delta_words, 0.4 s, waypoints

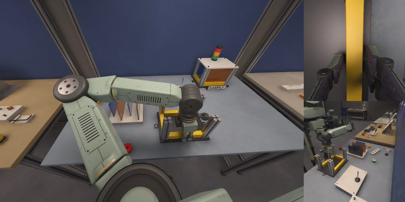R 164 463 240, 17 98 2, 6 1 -100, 34. Base. Camera 500, 0 70 71, 100 0 0

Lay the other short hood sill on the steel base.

R up 36 tipaway 0 B500500500
